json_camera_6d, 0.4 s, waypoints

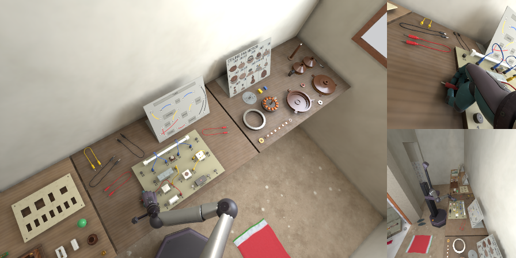R -290 415 1239, -32 33 89, -26 -93 25, 3, tips 17 32 106, 19 57 108, 7 43 74, -10 40 66, -22 39 60. Base. Camera 1323, 9 -40 -91
{"arm": {"position": [-0.290, 0.415, 1.239], "rotation": [-0.909, 0.151, -0.388, -0.262, -0.931, 0.253], "gripper": 0.003, "thumb": [0.017, 0.032, 0.106], "index": [0.019, 0.057, 0.108], "middle": [0.007, 0.043, 0.074], "ring": [-0.010, 0.040, 0.066], "little": [-0.022, 0.039, 0.060]}, "base": [0.000, 0.000, 0.000]}

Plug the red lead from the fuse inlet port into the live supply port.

{"arm": {"position": [-0.289, 0.415, 1.239], "rotation": [-0.910, 0.152, -0.386, -0.263, -0.931, 0.253], "gripper": 0.000, "thumb": [0.018, 0.037, 0.105], "index": [0.019, 0.052, 0.106], "middle": [0.007, 0.043, 0.069], "ring": [-0.010, 0.041, 0.061], "little": [-0.020, 0.039, 0.056]}, "base": [0.000, 0.000, 0.000]}
